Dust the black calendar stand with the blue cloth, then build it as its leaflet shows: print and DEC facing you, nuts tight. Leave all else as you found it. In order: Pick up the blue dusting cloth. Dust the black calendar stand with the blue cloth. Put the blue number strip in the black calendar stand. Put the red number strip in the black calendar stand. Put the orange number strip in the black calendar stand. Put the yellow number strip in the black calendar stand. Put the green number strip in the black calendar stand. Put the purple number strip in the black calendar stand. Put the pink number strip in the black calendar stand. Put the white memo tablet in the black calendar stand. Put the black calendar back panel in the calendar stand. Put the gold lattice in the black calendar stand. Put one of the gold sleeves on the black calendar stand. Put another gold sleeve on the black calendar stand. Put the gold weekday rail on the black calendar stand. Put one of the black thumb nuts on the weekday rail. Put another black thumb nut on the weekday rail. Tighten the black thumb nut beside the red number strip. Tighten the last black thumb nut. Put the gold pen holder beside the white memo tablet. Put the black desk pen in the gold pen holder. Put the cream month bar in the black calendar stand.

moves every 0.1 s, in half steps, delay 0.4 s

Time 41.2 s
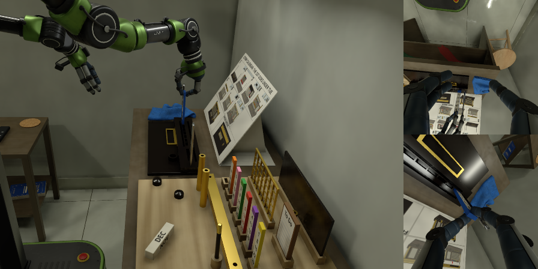C529 R493614545482591538420464547012t500493646i512508647m488537646e435543465 L411613545547588507485501599067t500542646i512459647m488458647e306540504

R498514498
R498512498
R500510498
hold
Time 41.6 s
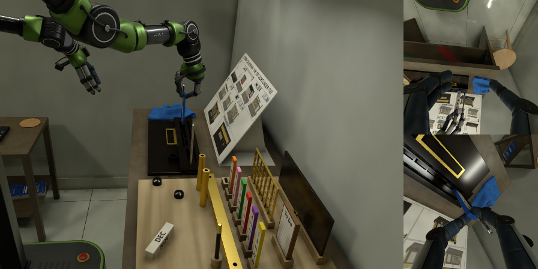C529 R492616544482591538420464547012t500493646i512508647m488537646e435542465 L411613545547588507485501599067t500542646i512459647m488458647e306540504

R498498498t500501498i500493495
Rt500501497i500491494
R498498498t500502496i500489493
Rt500505495i500485491
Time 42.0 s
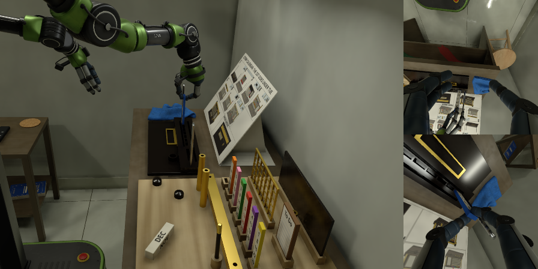C529 R493617545482591538419464547012t500493645i512508647m488537646e436542466 L411613545547588507485501599067t500542646i512459647m488458647e306540504

Rt500508496i500483491
Rt500511497i500481491
R497494496
R497478496
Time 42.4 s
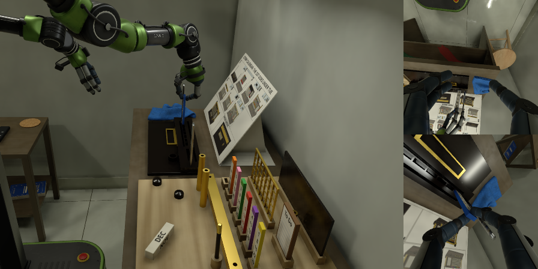C529 R492618545482591538420464547014t500491643i512507644m488537646e436542466 L411613545547588507485501599067t500542646i512459647m488458647e306540504

R499456496i500497499
R501436482500502500500i500495498
R503422463i500492497
R506426428i500486494
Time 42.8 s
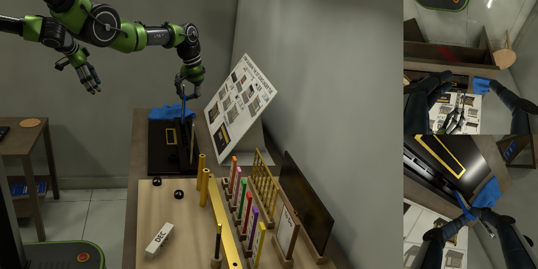C529 R492617544482591538419464547014t500491644i512507645m488537646e435542465 L411613545547588507485501599067t500542646i512459647m488458647e306540504

R510438398498502500500i500481492
R513470377i500480491
R515504377500500500500
R510536402500498500500
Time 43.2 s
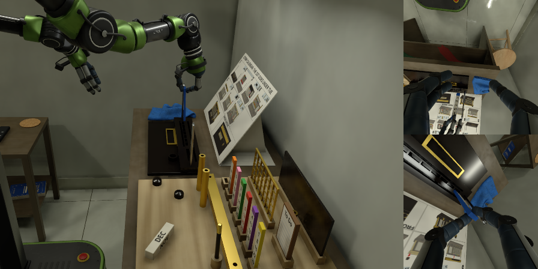C529 R493608542482591538420464548013t500494644i512510646m488537646e434545463 L411613545547588507485501599067t500542646i512459647m488458647e306540504

R507552436502496500500
R503544467
R500528486
hold
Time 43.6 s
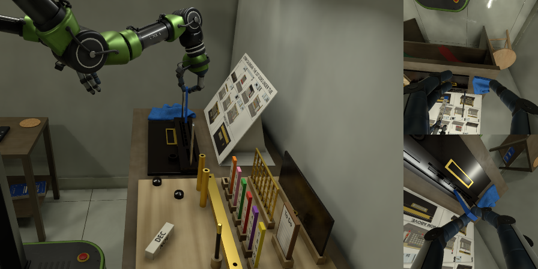C529 R495605522483591538420465548013t500493644i512508646m488537646e430556449 L411613545547588507485501599067t500542646i512459647m488458647e306540504

hold
hold
hold
hold
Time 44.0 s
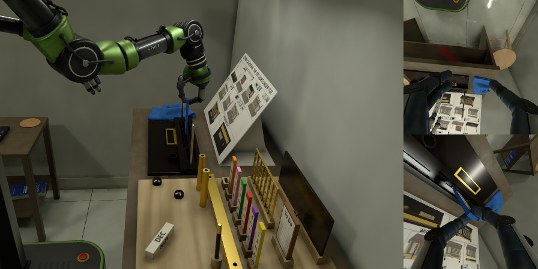C529 R496610518482591538419464547013t500493644i512508646m488537646e429558446 L411613545547588507485501599067t500542646i512459647m488458647e306540504

R498502500498496500500
R498504500496492501500
R498508502496490501500
R498508500496490501500
R498508500
R500506500
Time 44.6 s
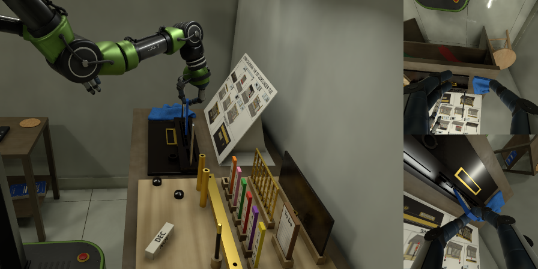C529 R496611518482591538419464547013t500493644i512508646m488537646e429558446 L411613545547588507485501599067t500542646i512459647m488458647e306540504

R500506498500498500500
hold
R498504498
R498504498
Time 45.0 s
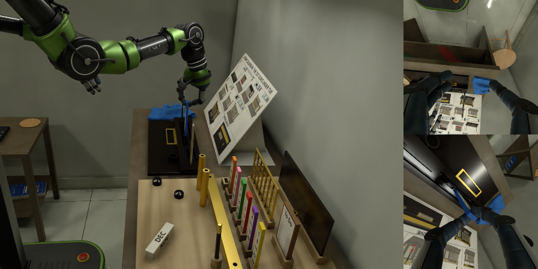C529 R496612519480591535417465543013t500493644i512508646m488537646e430557447 L411613545547588507485501599067t500542646i512459647m488458647e306540504

R498506498
R498506498
R498508498
R498510498
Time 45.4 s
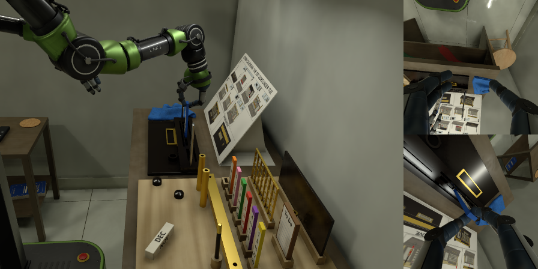C529 R496613519479591535417465543013t500493644i512508646m488537646e430557447 L411613545547588507485501599067t500542646i512459647m488458647e306540504

R500514498
R500514498
R500514498
R498512498
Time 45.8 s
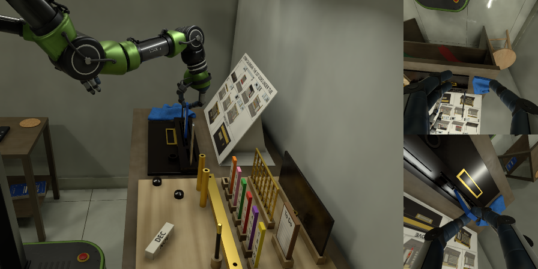C529 R496614519479591535417465543013t500493644i512508646m488537646e430557447 L411613545547588507485501599067t500542646i512459647m488458647e306540504

R498512498
R498510498
hold
R498498498
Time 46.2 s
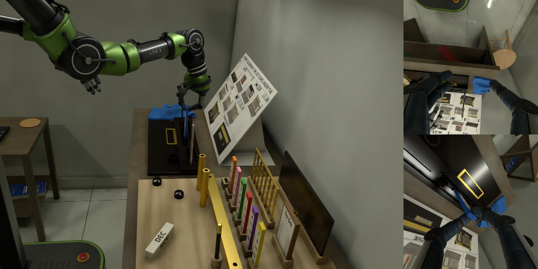C529 R496617519479591535417465543013t500493644i512508646m488537646e430557448 L411613545547588507485501599067t500542646i512459647m488458647e306540504

hold
hold
hold
hold
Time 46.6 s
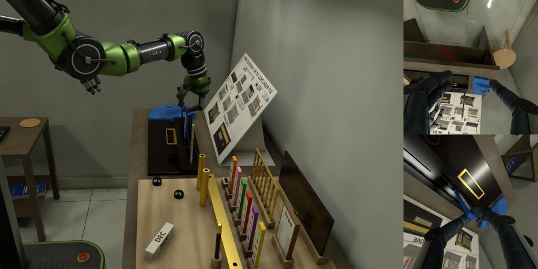C529 R496618519479591535417465543013t500493644i512508646m488537646e430556448 L411613545547588507485501599067t500542646i512459647m488458647e306540504

hold
Rt500506498i500497499 Lt500506500i500494500m500494500
Rt500501500i500499500 Lt500514500i500485500m500486500
Rt500499500i500501500m500501500 Lt500522500i500478500m500478500
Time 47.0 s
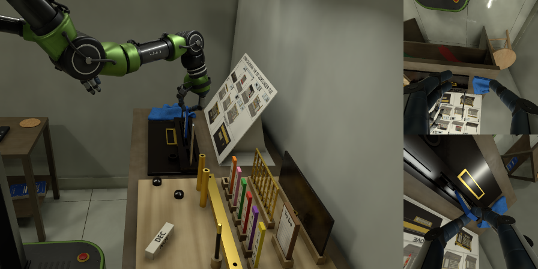C529 R496618519479591535417465543013t500493644i512508646m488537646e430557448 L411613545547588507485501599067t500542646i512459647m488458647e306540504

Rt500497500i500501499m500503500 Lt500520501i500476500m500476500
Rt500496500i500502499m500504500 Lt500517499
Rt500492500i500506499m500506500 Lt500510499m500491499
Rt500475500i500522500m500513500
R497498496t500472500i500526500m500518500 Lt500502500i500499500
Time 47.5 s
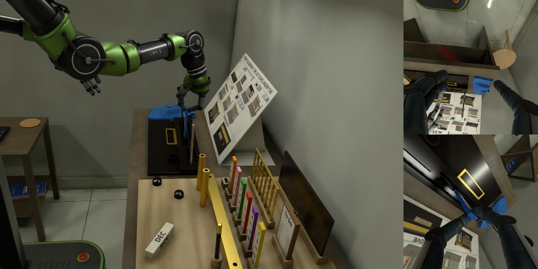C529 R496618519479591535417465543014t500492645i512511647m488537646e430557448 L411613545547588507485501599091t500555646i512446647m488446647e306540504

Rt500479500i500521500m500512500
Rt500490500m500504500
R500498498i500504500m500497500
Rm500495500
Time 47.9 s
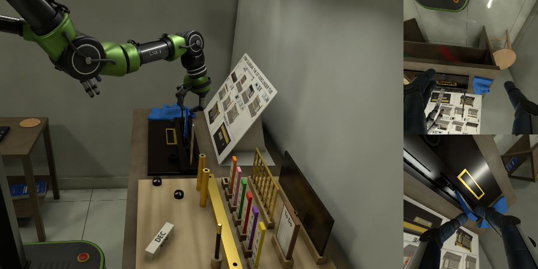C529 R496618519479591535417465543031t500482645i512517646m488544646e430557448 L411613545547588507485501599125t500571645i512430647m488430647e306540504

R500490498m500493500
R501464494m500493500
R505444475m500493500
R519438431m500493500
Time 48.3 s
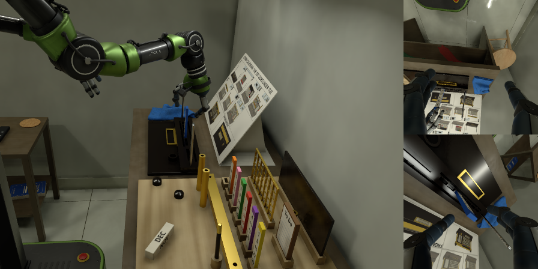C529 R496618519479591535417465543067t500462645i512537646m488554647e430557447 L411613545547588507485501599126t500572646i512429647m488429647e306540504

R530446385m500493500
R542458351500500502500m500493500
R547464334
R550470327498500502500
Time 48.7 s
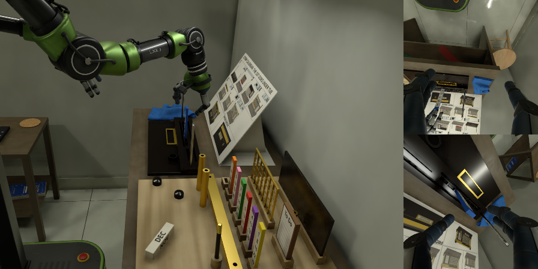C529 R496612517480591535417465543063t500462645i512538646m488546647e430558446 L411613545547588507485501599126t500572646i512429647m488429647e306540504

R550474325498500502500
R552476327
R552482327500500502500
R556486326502500502500
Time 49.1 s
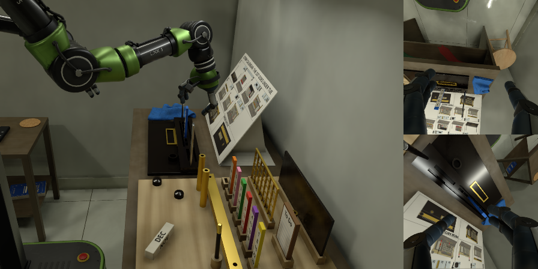C529 R502606499479591535417465543060t500461645i512538646m488539647e429561437 L411613545547588507485501599126t500572646i512429647m488429647e306540504

R558492326
R560498326502498502500
R565506327502500502500
R565514329
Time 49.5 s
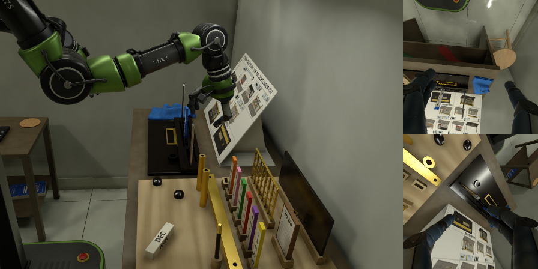C529 R511602471478591535417464543059t500461645i512538646m488538647e430563427 L411613545547588507485501599126t500572646i512429647m488429647e306540504

R567522331
R568526335500500500500
R563530344
R552536369
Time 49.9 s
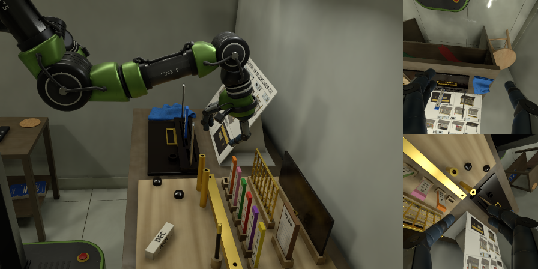C529 R520602444477590537418462542059t500461645i512538646m488538647e435562418 L411613544547588507485501599126t500572646i512429647m488429647e306540504

R537536404
R520526445
R509512475
hold
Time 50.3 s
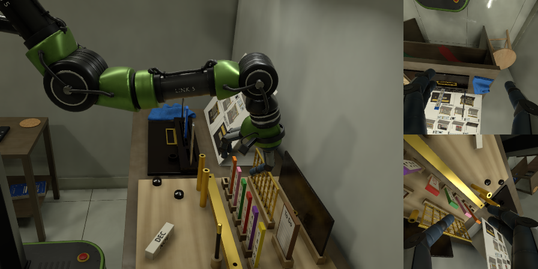C529 R532607416476589538418460541059t500461645i512538646m488538647e447555407 L411613544547588507485500599126t500572646i512429647m488429647e306540504

hold
hold
hold
hold
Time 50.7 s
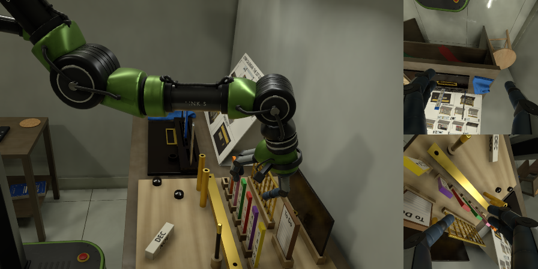C529 R536611406476589538418460541059t500461645i512538646m488538647e450553404 L411613544547588507485500599126t500572646i512429647m488429647e306540504

hold
R496498503
hold
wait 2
R499516504
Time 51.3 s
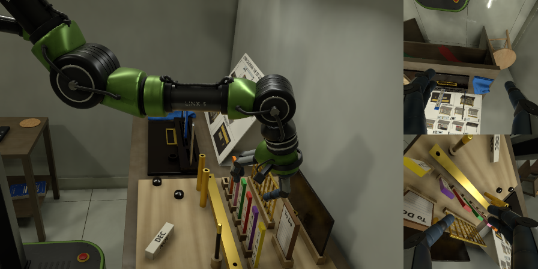C529 R536611406476590537418461542059t500461645i512538646m488538647e449553404 L411613544547588507485500599126t500572646i512429647m488429647e306540504

R499532504
R499542504
R498540502
R498528502
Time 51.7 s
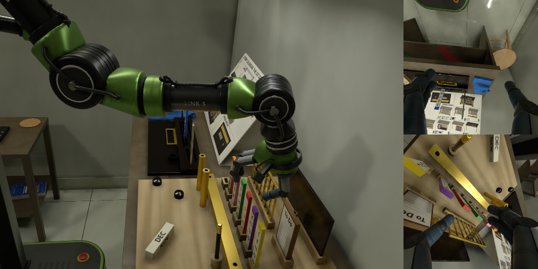C529 R536611406476590537418461542059t500461645i512538646m488538647e449553404 L411613544547588507485500599126t500572646i512429647m488429647e306540504

hold
hold
hold
hold
